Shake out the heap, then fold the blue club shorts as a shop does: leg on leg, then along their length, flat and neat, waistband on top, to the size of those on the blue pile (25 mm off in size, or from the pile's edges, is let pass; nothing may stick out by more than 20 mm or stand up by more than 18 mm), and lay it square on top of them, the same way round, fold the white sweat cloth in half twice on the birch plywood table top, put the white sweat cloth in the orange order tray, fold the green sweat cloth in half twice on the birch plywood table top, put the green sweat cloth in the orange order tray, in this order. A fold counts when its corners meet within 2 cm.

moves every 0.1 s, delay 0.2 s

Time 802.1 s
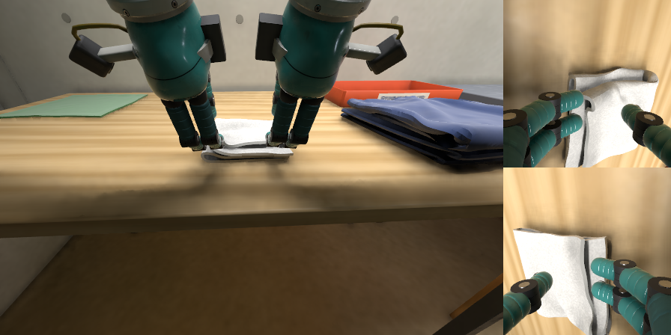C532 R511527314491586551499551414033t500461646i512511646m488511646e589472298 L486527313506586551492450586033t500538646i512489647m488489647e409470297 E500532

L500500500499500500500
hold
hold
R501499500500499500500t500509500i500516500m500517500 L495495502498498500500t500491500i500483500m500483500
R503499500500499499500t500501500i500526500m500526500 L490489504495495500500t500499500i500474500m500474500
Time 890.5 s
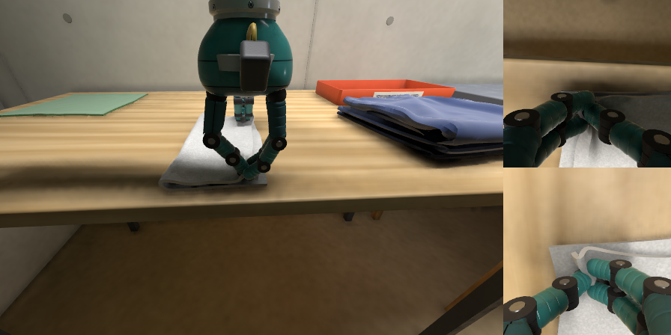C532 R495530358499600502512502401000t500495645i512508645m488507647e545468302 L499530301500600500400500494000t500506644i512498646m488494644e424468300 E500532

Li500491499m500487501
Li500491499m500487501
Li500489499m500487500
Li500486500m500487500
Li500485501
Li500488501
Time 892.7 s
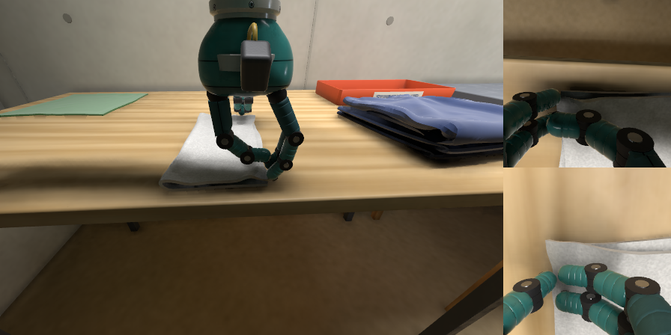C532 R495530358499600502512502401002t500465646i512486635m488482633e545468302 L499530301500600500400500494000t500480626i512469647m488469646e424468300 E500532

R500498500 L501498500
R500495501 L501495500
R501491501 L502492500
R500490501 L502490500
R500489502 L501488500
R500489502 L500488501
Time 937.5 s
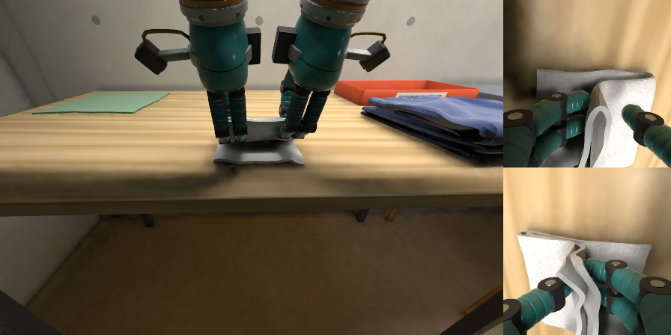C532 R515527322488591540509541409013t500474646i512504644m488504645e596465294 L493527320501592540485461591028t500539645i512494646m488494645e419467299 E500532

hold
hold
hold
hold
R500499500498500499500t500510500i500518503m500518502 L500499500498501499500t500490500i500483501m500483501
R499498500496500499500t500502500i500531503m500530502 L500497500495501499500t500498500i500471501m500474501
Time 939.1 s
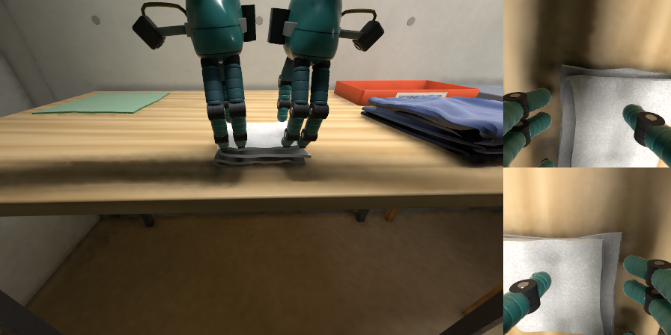C532 R516525318492599509510510401062t500460646i512539647m488539647e593463296 L494524315506599508489493599062t500540646i512461647m488461647e416466299 E500532

R501505488491499499500 L501505488491500499500
R501506489493500499500 L501506490493500499500
R502508492495500499500 L501507492495500499500
R501508494497500499500 L501508494497500500500
R500507496 L501508496
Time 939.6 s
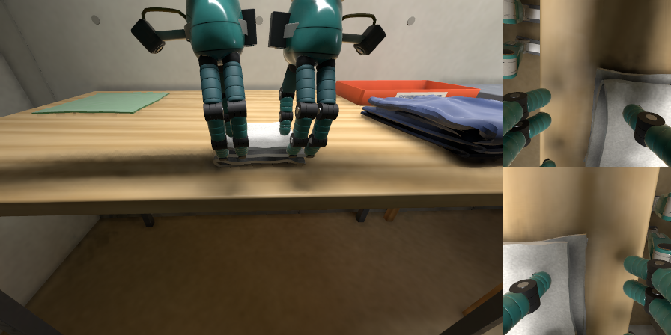C532 R516527311494600492511493401062t500460646i512539647m488539647e592465297 L494526309508599492490509599062t500540646i512461647m488461647e416469299 E500532

R500505498 L500506498
hold
R501501500
hold
hold
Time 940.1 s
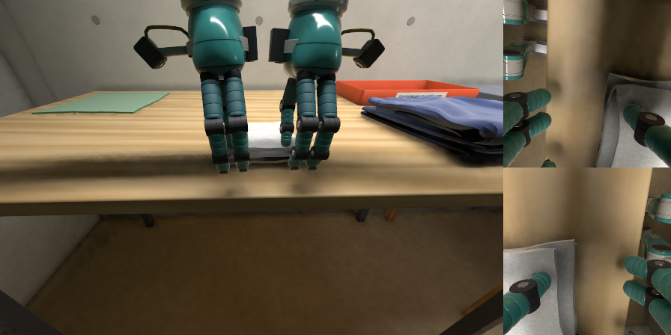C532 R516530310495599490511491401062t500460646i512539647m488539647e592466297 L495529307508599490490511599062t500540646i512461647m488461647e417470299 E500532

R499500499 L499500499
R498500498499500500500 L499501498
R498500498 L498501498
R498500498 L498501498499500500500
R498500498500500501500 L498501498
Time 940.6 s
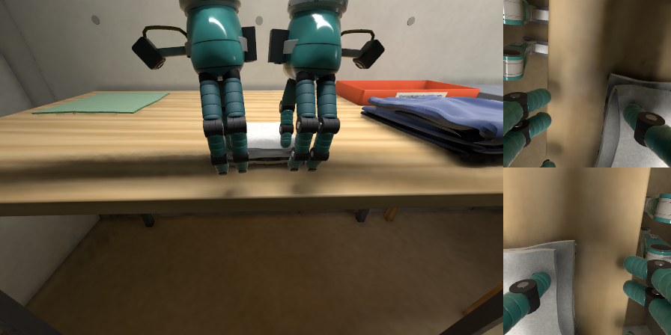C532 R516530309495599490511490401062t500460646i512539647m488539647e591467297 L494529307508599490490511599062t500540646i512461647m488461647e416470298 E500532

R499500498 L498501499
hold
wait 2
R500501500 L499501500
R499503500 L499502500
R499504500 L499503500
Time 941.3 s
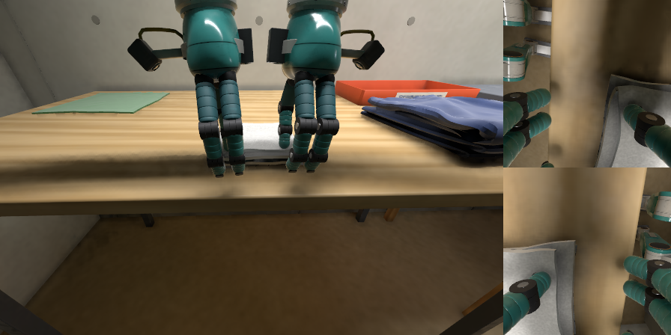C532 R516530309494599490511490401062t500460646i512539647m488539647e592467297 L493530306508599489490512599062t500540646i512461647m488461647e415471298 E500532

R499504500 L499503500500501500500
R499504501 L499503499
R499504501 L499504499t500501500
R499504500 L499504500
R499504500t500499500 L500504500
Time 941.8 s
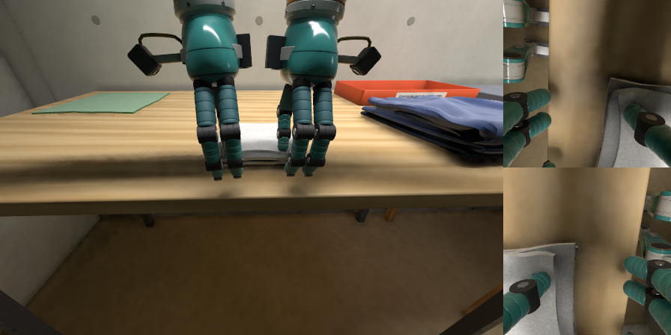C532 R515532309494599490511490401062t500460646i512539647m488539647e591468297 L493531306508599489491512599062t500540646i512461647m488461647e415472298 E500532

R500500500 L500500500500500500500
hold
hold
Rt500498500
hold
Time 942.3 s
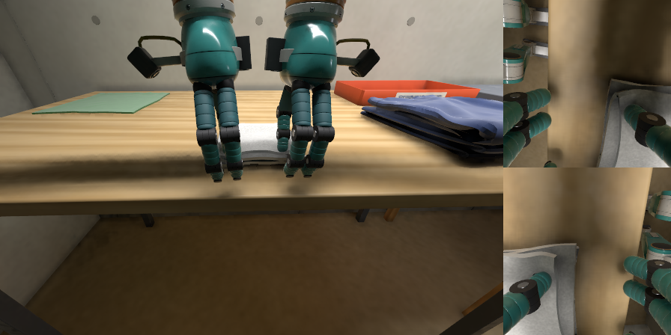C532 R515532309494599490511491401061t500461645i512539647m488539647e591468297 L493531306508599490491511599062t500540645i512461647m488461647e415472298 E500532

hold
R500496500 L500496500
R501491500 L500492500499499500500
R501488501 L501489501
R501488501 L501489501
R501488501t500501500 L501488501500499500500t500499500
R500489500 L501489500
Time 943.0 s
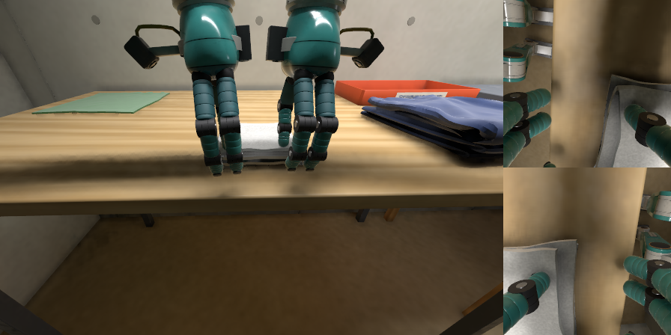C532 R515528309494599490511490401063t500459645i512539647m488539647e591466297 L493528306508599489490512599063t500541645i512461647m488461647e415470298 E500532

R500493500 L501493500
hold
hold
L500500500
R500500500500500499500t500504500i500496500m500496500
R500500504502500499500t500511500i500489500m500489500 L498500501
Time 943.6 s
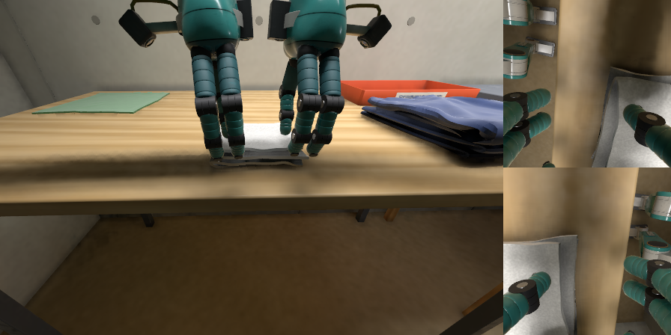C532 R516524309494599490511490401062t500460645i512539647m488539647e592464297 L493524306508599489489512599062t500540646i512461647m488461647e415468298 E500532

R500501508505501499500t500508499i500494499m500494499 L496499502
R500502512508502499500t500502500i500498500m500498500 L493499503
R500503515510503499500t500502500i500498500m500498500 L491499504
R500505515510503499500t500514497i500489498m500489498 L490499504
R500507513509502499500t500503500i500497500m500497500 L491499504
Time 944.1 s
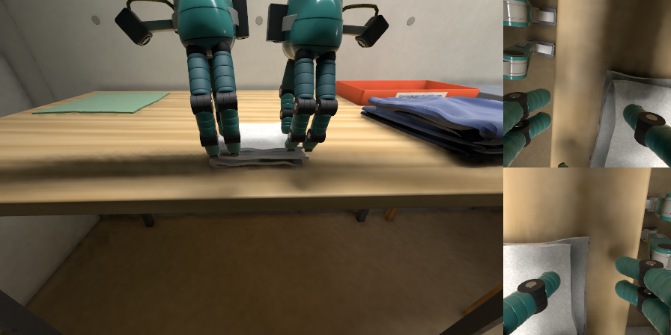C532 R516525313496600498509499400048t500468645i512532647m488532646e591463297 L491524307508599489489512599062t500540646i512461647m488461647e413468297 E500532

R501509510506502499500t500507499i500494499m500494499 L493499503
R501508507504501499500t500495502i500502501m500502501 L495499502
R500505504502501500500
Rt500496501 L499500501
hold
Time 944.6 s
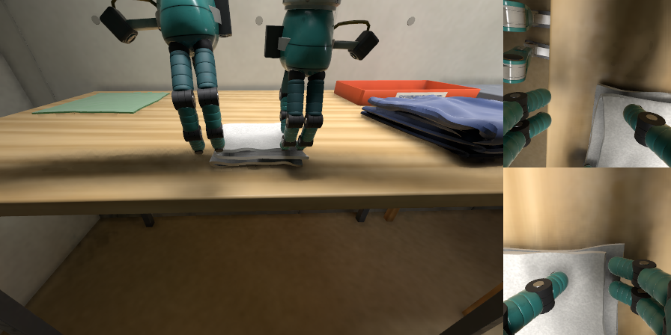C532 R516529319498599511506511401036t500474645i512526646m488526646e590465297 L487523309508599489489512599062t500540646i512461647m488461647e410467296 E500532

L500500500
hold
R501501498
R501503497
R500504497501500500500
R500504498
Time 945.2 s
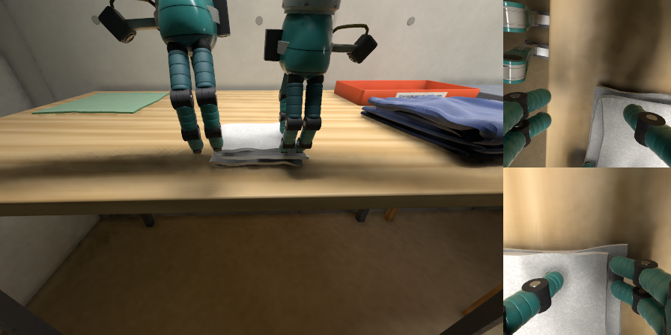C532 R516529319497599511505511401039t500471646i512528647m488528646e591465297 L487523309508599489489512599062t500540646i512461647m488461647e410467296 E500532

R500504499
R500504500
R500504500
R500504500
R500505500
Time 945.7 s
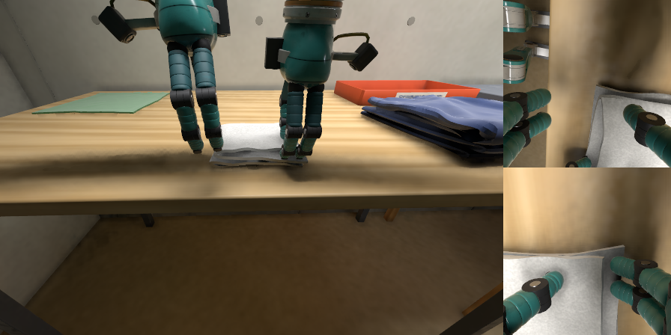C532 R516531318497599512505512401039t500471646i512528647m488528646e591466297 L487523309508599489489512599062t500540646i512461647m488461647e410467296 E500532

R500505500
R500505500
R500506500
R500500500t500499500
hold
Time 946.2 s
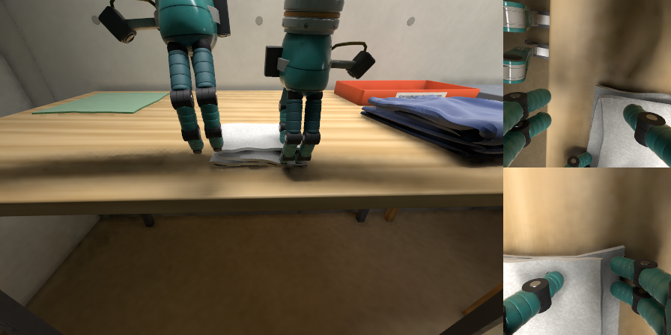C532 R516533318497599512505512401039t500471645i512527646m488527646e591467297 L487523309508599489489512599062t500540646i512461647m488461647e410467296 E500532

Ri500502501
Rm500501501
hold
hold
Rt500508500i500502500m500502500
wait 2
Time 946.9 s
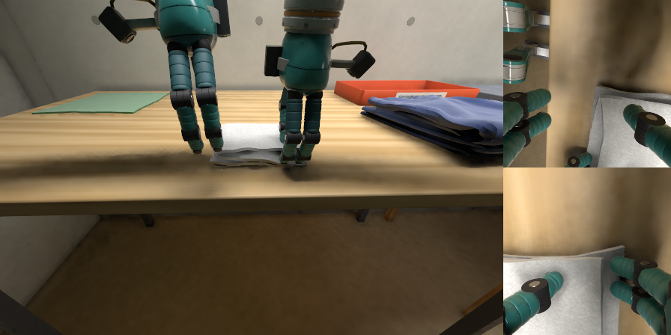C532 R516533318497599512505512401039t500471645i512527647m488528647e591467297 L487523309508599489489512599062t500540646i512461647m488461647e410467296 E500532

hold
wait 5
Rt500493500
hold
hold
hold
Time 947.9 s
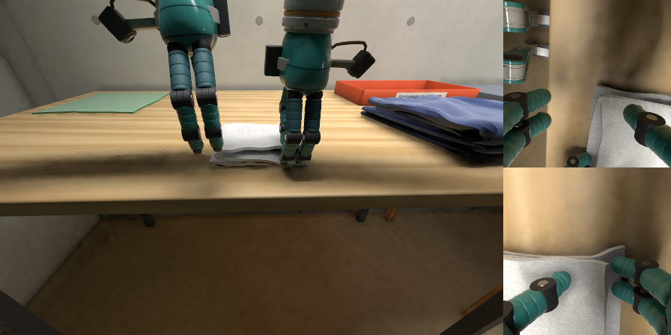C532 R516533318497599512505512401036t500475645i512528646m488529647e591467297 L487523309508599489489512599062t500540646i512461647m488461647e410467296 E500532

hold
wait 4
R500496500500500501500
R500492500
R500490500
R500490500
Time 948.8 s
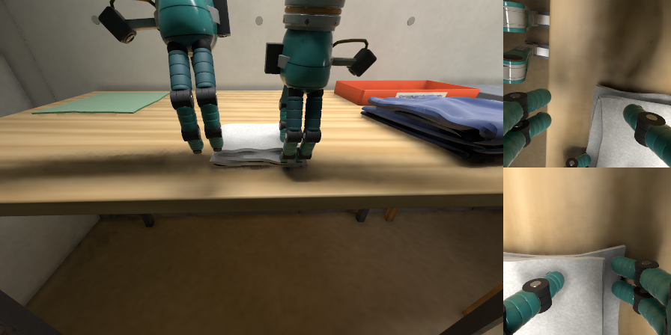C532 R516531318496599512505512401040t500471645i512529646m488529647e591466297 L487523309508599489489512599062t500540646i512461647m488461647e410467296 E500532

R500490500499500500500
R500491500
R500503500500500500500
R500506500501500500500
hold
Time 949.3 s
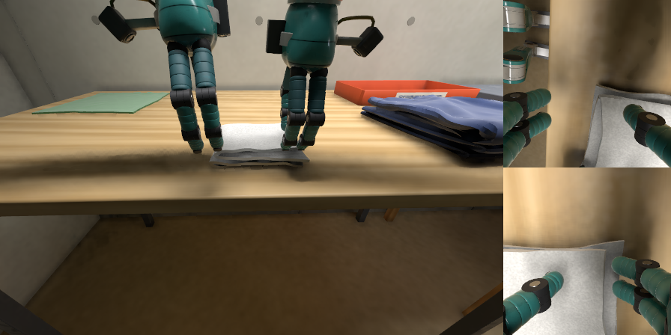C532 R516528318496599511505511401041t500471645i512529647m488529647e591465297 L487523309508599489489512599062t500540646i512461647m488461647e410467296 E500532

hold
hold
R500496502502500500500
R500493504505500500500
R500493505506500500500
R500496506506500500500
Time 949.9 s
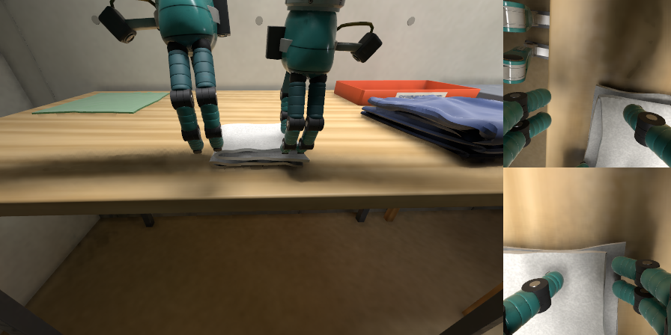C532 R516527319496599514505514401041t500471645i512529647m488529647e592464297 L487523309508599489489512599062t500540646i512461647m488461647e410467296 E500532

R500499507506500500500
R500500508505501500500
R500501505503501500500
hold
hold
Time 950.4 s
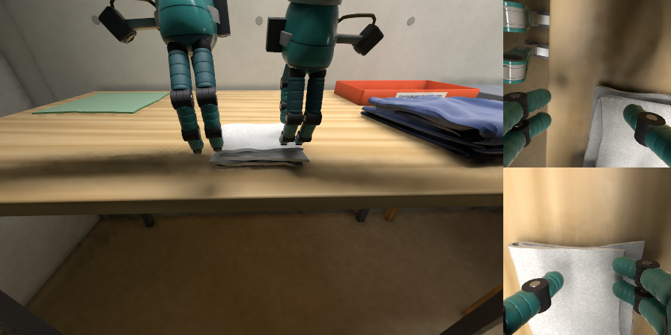C532 R516526323496597524504524403041t500471645i512529647m488529647e592464297 L487523309508599489489512599062t500540646i512461647m488461647e410467296 E500532

R500500500
hold
R500502500
R500505500
R501506500500499500500
R501506500
R500506499
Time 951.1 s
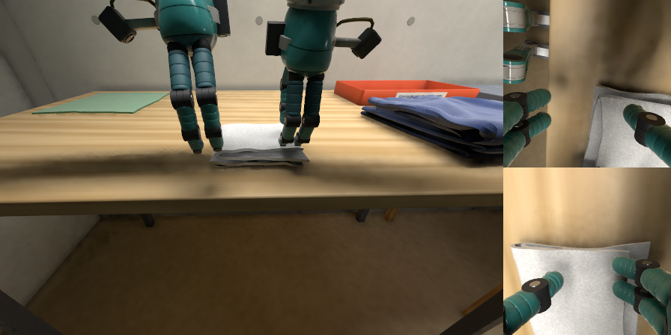C532 R516527323496597524505524403041t500471645i512529647m488529647e592465297 L487523309508599489489512599062t500540646i512461647m488461647e410467296 E500532

R500506499
R500506499
R500505499
R500506500
R500506500
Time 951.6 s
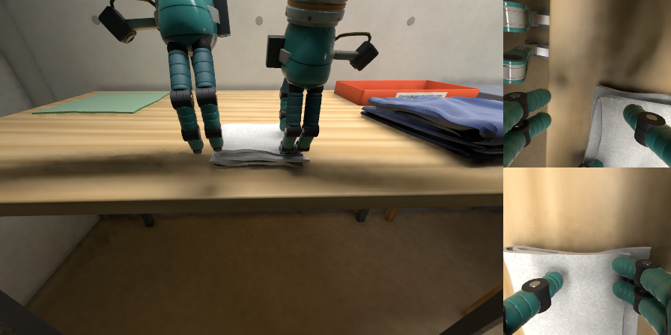C532 R516531322496597524505524403040t500471645i512529646m488529646e592466297 L487523309508599489489512599062t500540646i512461647m488461647e410467296 E500532

R500505500
R500500500
hold
hold
hold
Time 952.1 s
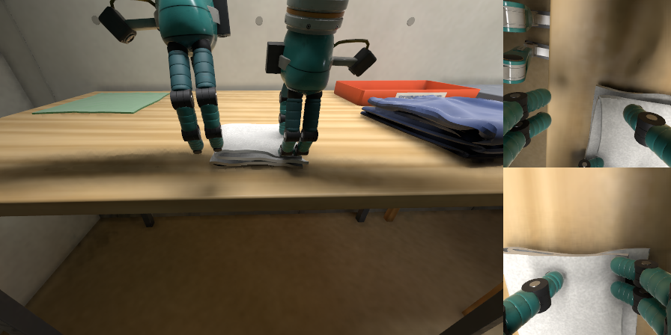C532 R516531322496597524505524403040t500471645i512528646m488528646e592467297 L487523309508599489489512599062t500540646i512461647m488461647e410467296 E500532

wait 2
R500495500
R500489500
R501486500
R501485499
R500485499
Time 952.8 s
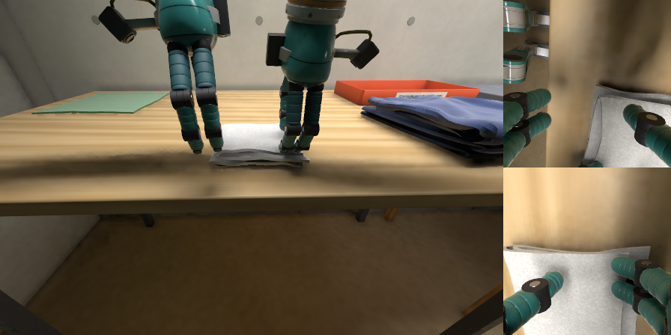C532 R516528322496597524505524403041t500471645i512529646m488529647e592465296 L487523309508599489489512599062t500540646i512461647m488461647e410467296 E500532

R500486499
R500492500
hold
R500500500
hold
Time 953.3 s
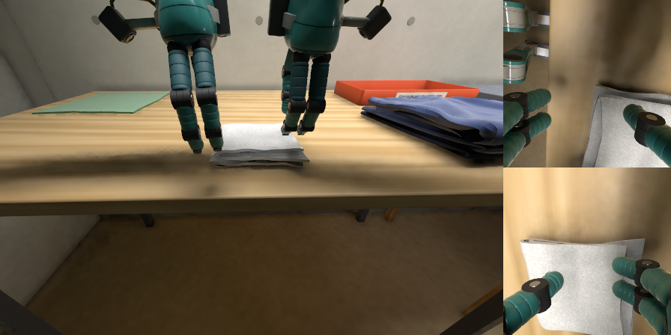C532 R516522322496597524505525403041t500471645i512529647m488529647e592462296 L487523309508599489489512599062t500540646i512461647m488461647e410467296 E500532

Rt500495500i500504500m500503500
R500504502496500500500t500490500i500509500m500509500
R500508505492501500500
R499509507491501500500
R499509507491501500500
R500509506491501500500
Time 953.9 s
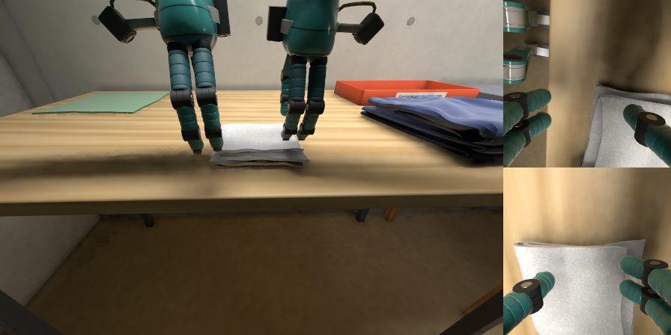C532 R516525324497599514504514401059t500462645i512537647m488537647e591464297 L487523309508599489489512599062t500540646i512461647m488461647e410467296 E500532

R500508505491500500500
R500505503494500500500
hold
hold
R500500500
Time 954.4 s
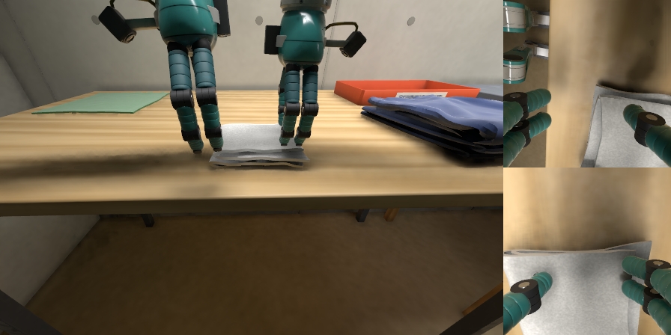C532 R516528325497600503504503400059t500461645i512538646m488538647e588466298 L487523309508599489489512599062t500540646i512461647m488461647e410467296 E500532

hold
R500502501
R500504500
R499506500
R499505500
R500505500
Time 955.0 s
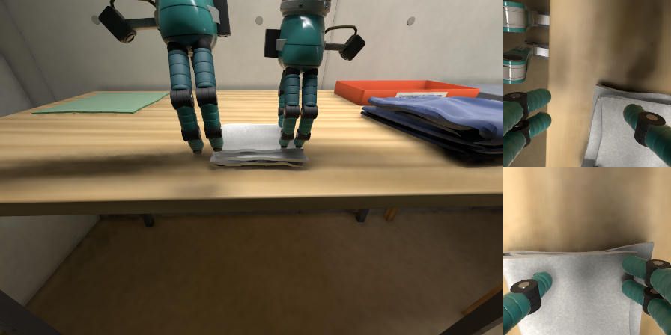C532 R516529325497600503504503400059t500461645i512538646m488538647e588467298 L487523309508599489489512599062t500540646i512461647m488461647e410467296 E500532

R500505500500500499500
R500505500
R500505500499500500500
R500506500
R500506500
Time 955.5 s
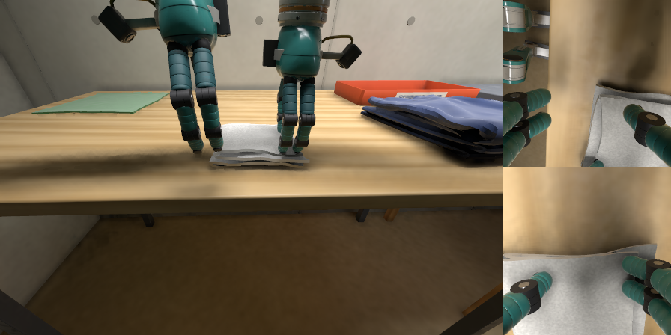C532 R516532325497600502504502400060t500461645i512538646m488538647e588468298 L487523309508599489489512599062t500540646i512461647m488461647e410467296 E500532

R500506500
R500500500t500499500
hold
hold
hold
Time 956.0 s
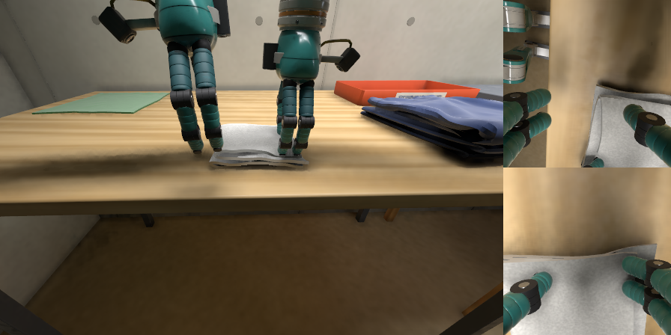C532 R516532325497600502504502400060t500461645i512538646m488538646e588468298 L487523309508599489489512599062t500540646i512461647m488461647e410467296 E500532

hold
hold
Rt500507500
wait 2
Rm500499500
hold
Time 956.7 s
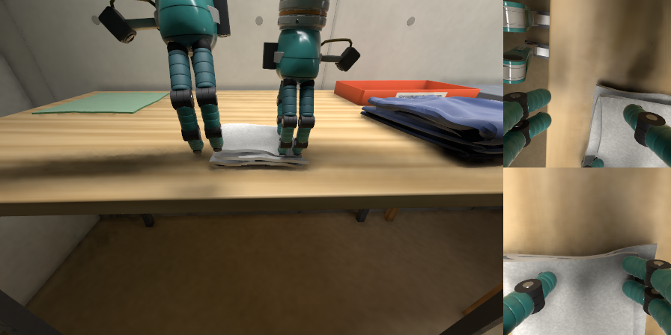C532 R516532325497600502504502400054t500467645i512538646m488538646e588468298 L487523309508599489489512599062t500540646i512461647m488461647e410467296 E500532

Rt500501500
hold
hold
hold
Rt500506500
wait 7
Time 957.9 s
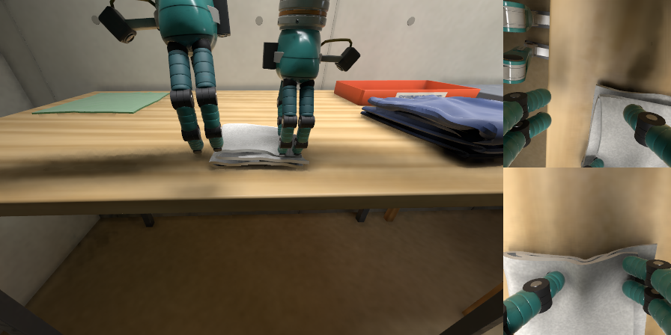C532 R516532325497600502504502400049t500472646i512538646m488538646e588468298 L487523309508599489489512599062t500540646i512461647m488461647e410467296 E500532

hold
Rt500489500
hold
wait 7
R500495500t500498500i500501500m500501500
R500489499t500497500
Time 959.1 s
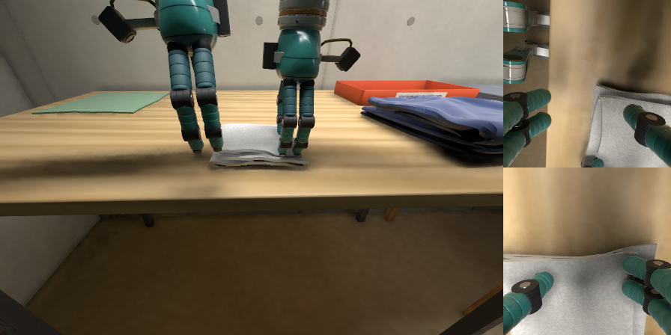C532 R516532325497600502504502400058t500462645i512538646m488538646e588468298 L487523309508599489489512599062t500540646i512461647m488461647e410467296 E500532

R500485499
R499484499t500499500
R499484498500500499500
R500486498
R500491499
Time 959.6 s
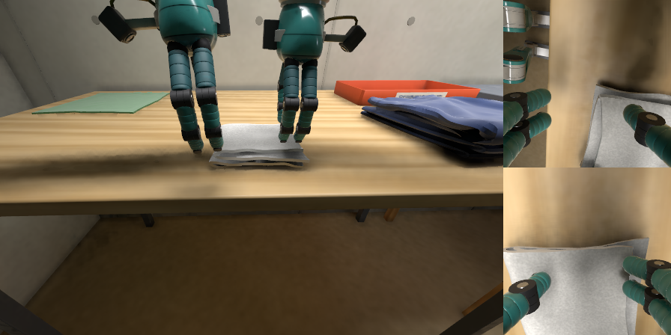C532 R516525325498600502504502400061t500460645i512538646m488539646e588465298 L487523309508599489489512599062t500540646i512461647m488461647e410467296 E500532

hold
hold
hold
R498501501t500508500i500492500m500492500 L491496500501500500500
R496502503t500504500i500497500m500497500 L481491500
R494503505t500514498i500489499m500489499 L469486500502500500500
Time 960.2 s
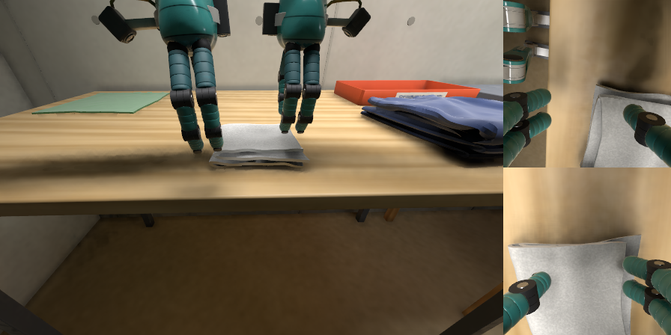C532 R516523324498600502504502400059t500462645i512537646m488537646e587463298 L486522309508599490489511599062t500540646i512461647m488461647e409467296 E500532

R493504506t500505500i500495500m500495500 L461483499503500501500
R493504505499500500500t500504500i500495500m500495500 L458483498503500501500
R493504505t500506499i500495499m500495499 L457484497
R493504506t500517495i500487497m500487497 L457485496501501500500
R493504507500500499500t500503500i500498500m500498500 L457486494e468484469
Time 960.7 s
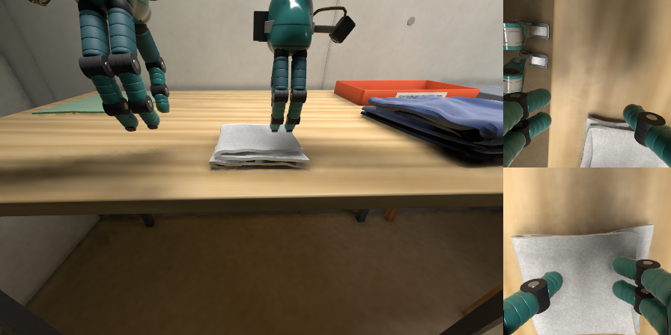C532 R512525328498600501504501400036t500474644i512527646m488527646e583465300 L463513308508600494489507599062t500540646i512461647m488461647e392461285 E500532

R493504507t500494502i500504501m500503501 L457487493e469483466
R492504506 L458487493
R494503505500500500500i500504501m500504501 L466490493
R496502503 L475494494
R498501502 L487497497
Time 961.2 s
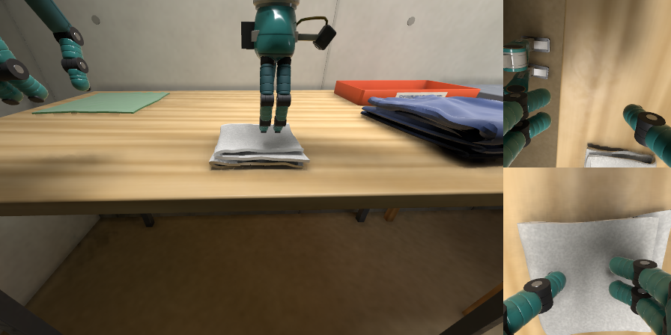C532 R508526330499600501504501400038t500472645i512528646m488527646e578466301 L444507305508600495490506599062t500540646i512461647m488461647e376453268 E500532

hold
hold
hold
R500501500
R500503500499500500500
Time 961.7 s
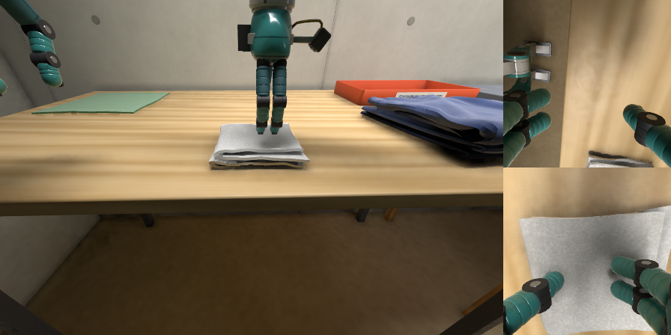C532 R506523333499600501505501400039t500471645i512528646m488528646e576462303 L439502305508600495489506599062t500540646i512461647m488461647e373448265 E500532

R500506500
R500506501
R501506501
R501506500
R500506500
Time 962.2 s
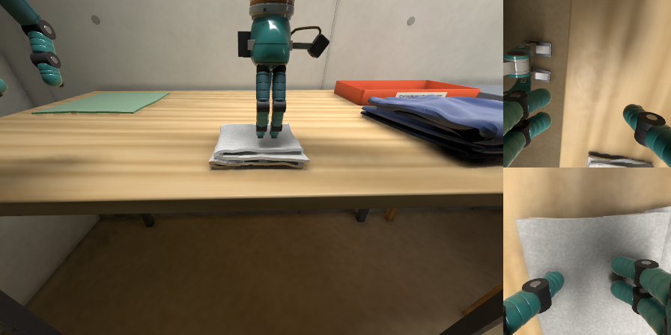C532 R506526333499600500505500400039t500471645i512528646m488528646e575464303 L439502305508600495489506599062t500540646i512461647m488461647e373448265 E500532

R499504500
hold
hold
R500501500
R500502499
R500503498
